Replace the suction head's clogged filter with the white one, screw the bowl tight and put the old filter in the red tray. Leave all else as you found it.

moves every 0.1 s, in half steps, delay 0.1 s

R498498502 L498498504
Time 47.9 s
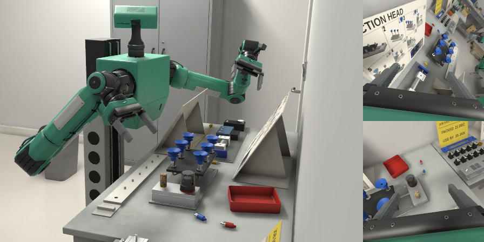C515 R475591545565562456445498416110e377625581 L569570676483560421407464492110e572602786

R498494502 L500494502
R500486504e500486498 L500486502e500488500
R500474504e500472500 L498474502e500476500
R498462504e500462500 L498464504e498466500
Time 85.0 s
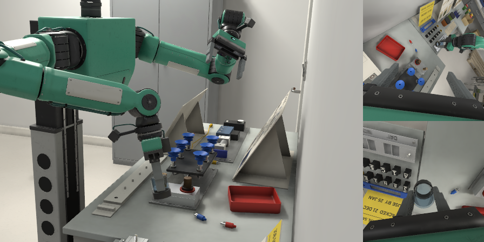C515 R491609490523595480493523597042e393533471 L534550576483573434415455472110e542561690

L450636396536478507500e496498393
L443644403536476499500e490496393
L441646415535476491500e483498388
L442640427533476485500e478494394
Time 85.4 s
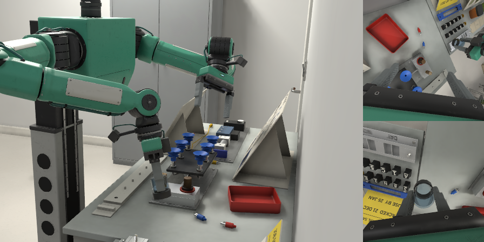C515 R491609489523595480493523597042e393533471 L522581554491588454423465447110e540561667

L448632442528476478500e474490398
L455616454522480476500e471488407
L464596467516484473500e470490419
L474576476510486475500e471492432
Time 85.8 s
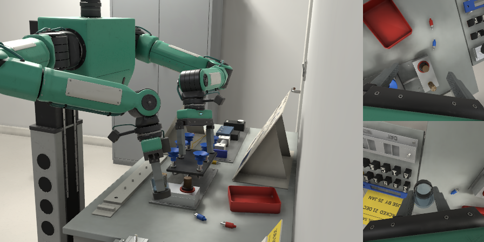C515 R491609489523595480493523597042e393533471 L513608542513595471428488431110e534558647

L483558483506490478500e474494446
L489540489503494484500e481492460
L492522495503496490500
L496508500500498494500
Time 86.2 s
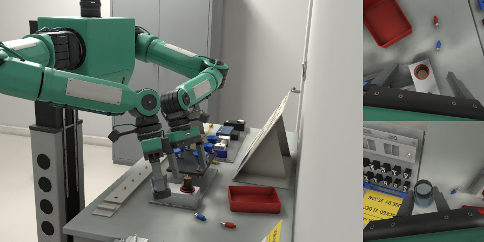C515 R491609490523595480493523597042e394533471 L510618539526593476432500427110e530557639

hold
hold
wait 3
L498496504
hold
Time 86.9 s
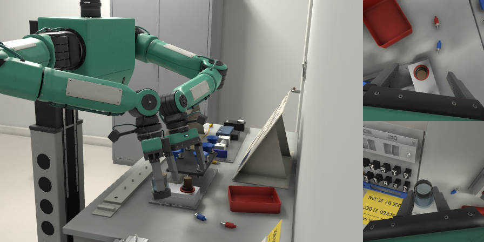C515 R491609489523595480493523597042e393533471 L510618539527593475432500427110e530557638

L500496504
hold
hold
L494516506500500500460
L491536509500500500460
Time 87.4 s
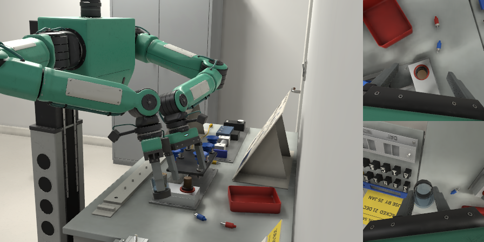C515 R491609489523595480493523597042e393533471 L510618539527593475432500427110e530558638

L493542509500500500460
L498536506500500500460
L498522504500500500471
hold
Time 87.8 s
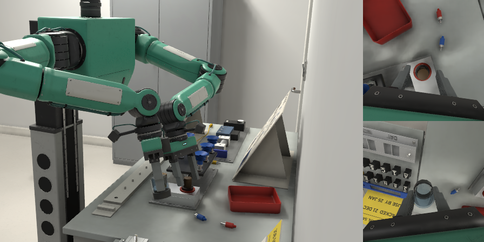C515 R491609490523595480493523597042e393533471 L509627540527593476432500427040e529562639

hold
L500498502500500500460
L500498502
hold
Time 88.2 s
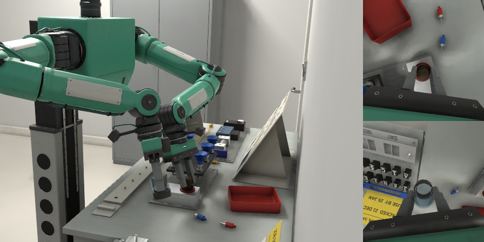C515 R491609490523595480493523597042e394533471 L509627540527593476432501427022e529562639

hold
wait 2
L500474502498502500500
L504450502
L520444504498502500500
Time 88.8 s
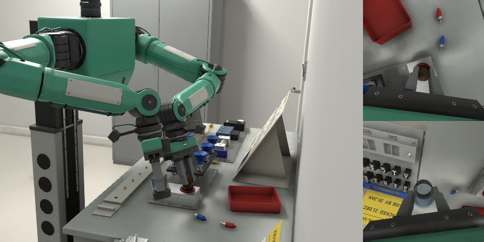C515 R491609489523595480493523597042e394533471 L509622540526593475431500427022e530559639

L542456505500504500500
L570474506500506500500
L590492505498508500500
L600502508498508498500
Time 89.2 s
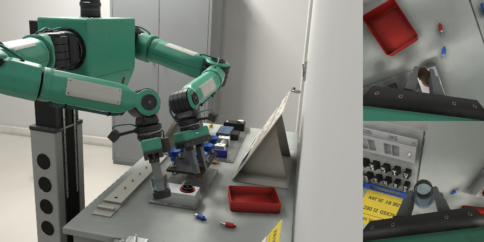C515 R491609489523595480493523597042e394533471 L523616540525593474428500430022e534555645

L602506508498508498500
L600508506498508498500
L600510508498508498500
L594518507498508498500
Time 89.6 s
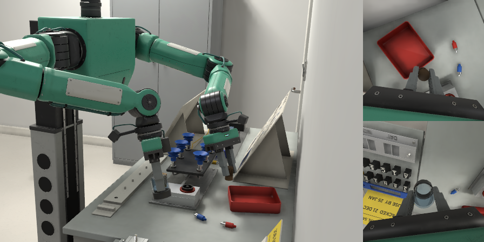C515 R491609490523595480493523597042e393533471 L545618541525593471424500435022e536555650

L584526507498508498500
L558530507
L530530504498504498500
L508518503
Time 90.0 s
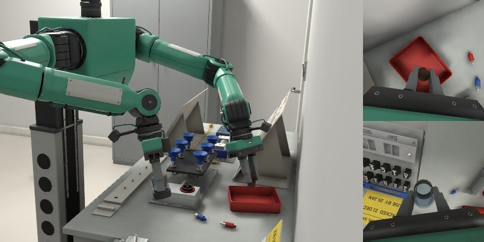C515 R491609489523595480493523597042e393533471 L559625542524592469421500438022e536558651

L500504504500500500500
hold
hold
L498518502
L498536502
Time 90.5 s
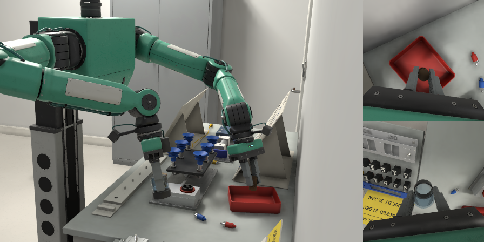C515 R491609490523595480493523597042e393533471 L559626542524592469421500438022e535560650

L498542502
L498538502
L498528504
L496518504
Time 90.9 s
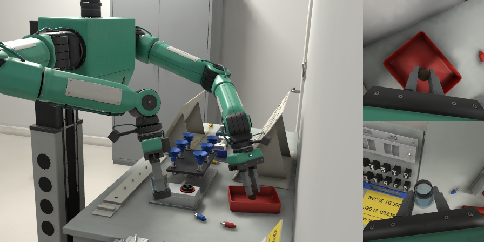C515 R491609489523595480493523597042e393533471 L559635542524592469421500438022e533564649

L498508504
L500502502500500500522
L500500502
hold
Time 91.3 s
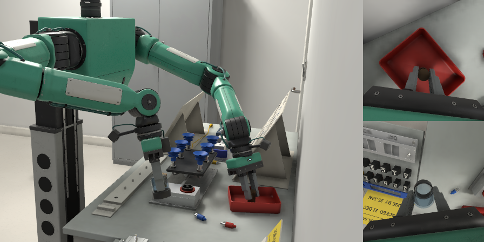C515 R491609490523595480493523597042e393533471 L559637542524592470421500438043e533565649

hold
hold
hold
L500472504498498500500
L498444506498496500500
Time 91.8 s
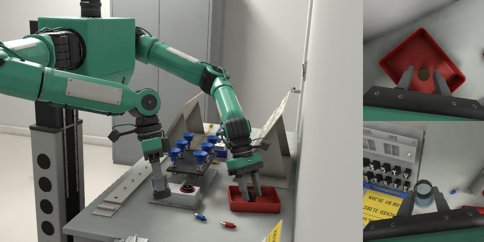C515 R491609489523595480493523597042e393533471 L559636542524592469422500438044e534564650

L490426523500490500500
L480422545500486500500
L475428568500486500500e531458559
L467438586500484500500
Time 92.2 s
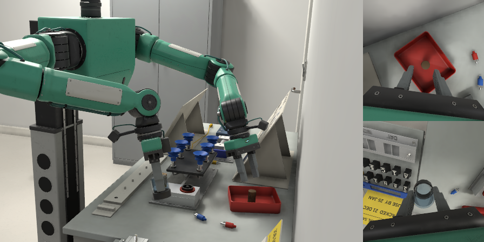C515 R491609489523595480493522597042e393533471 L556620550527592471427500431044e539555659

L466450596502484502500
L468456600502484502500
L480462605502484502500
L491470608502484502500
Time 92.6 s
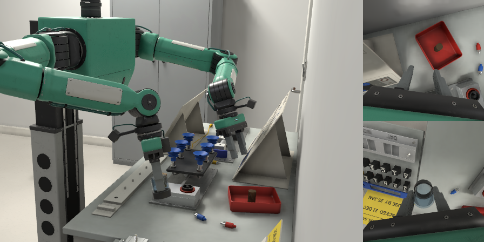C515 R491609490523595480493523597042e393533471 L550610571530592475436500423044e544550678

L501478610500484502500
L509482613500484500500
L517488614502484500500e496484598
L523494612502484502500
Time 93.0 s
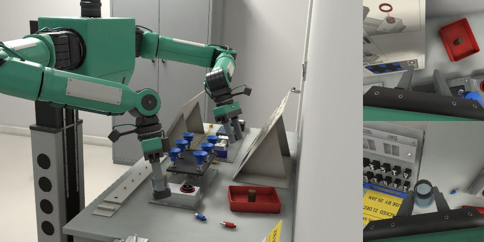C515 R491609490523595480493523597042e393533471 L552606595533592478446500416044e544547699

L527496611502484502500
L531498611502484500503
L533500611500484500500
L531500611500484502500e467490592
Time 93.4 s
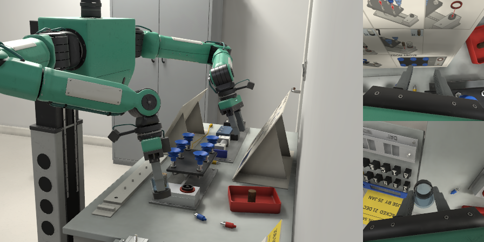C515 R491609490523595480493523597042e393533471 L559605618535592483456500410047e539546721

L532500609500484502500e465482586
L532500607502484500500
L534500609502484500500
L534496607500484500500
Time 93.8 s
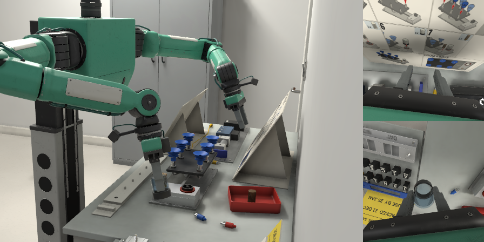C515 R491609490523595480493523597042e393533471 L566606642536592487467500406047e530543740

L532498607500484500500
L530500609500484500500
L532500609500484500500e449486560
L532498607502484500500e452482554
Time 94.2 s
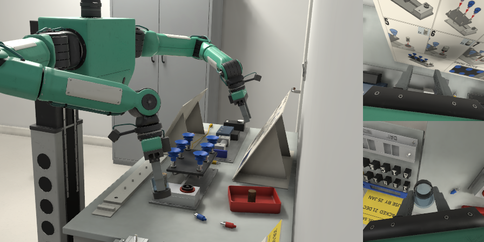C515 R491608490523595480493523597042e393533471 L573606665537593491479499402047e519541755

L534498605502484500500e454488547
L536502605500484500500e455490543
L540504603500484500500
L544506602500484500500
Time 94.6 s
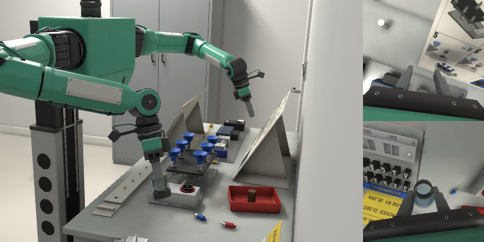C515 R491608490523595480493523597042e393532471 L582606688537593496491500400047e508538765

L551512596500486500500
L559516591502484500503
L568524582502484500500
L577530570500484498500
